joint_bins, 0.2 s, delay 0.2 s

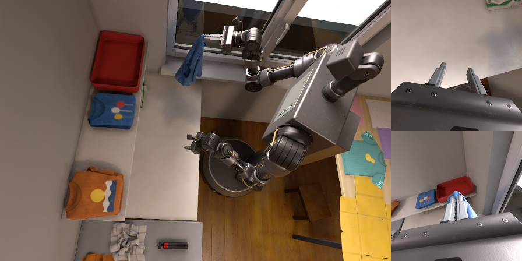R joints 32 -11 -17 129 -1 -91 1, 580 -62 618, 89 34 -30, 35 -94 0, 4. L joints -13 3 0 126 6 -84 0, 403 285 223, 47 4 -88, 8 -100 0, 50. Torso joints 944. Base. Camera 333 658 1434, 6 -35 -93, -84 -52 14

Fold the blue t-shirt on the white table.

129 133 121 135 124 123 140 14 123 125 131 134 128 129 123 116 128 124 128 136
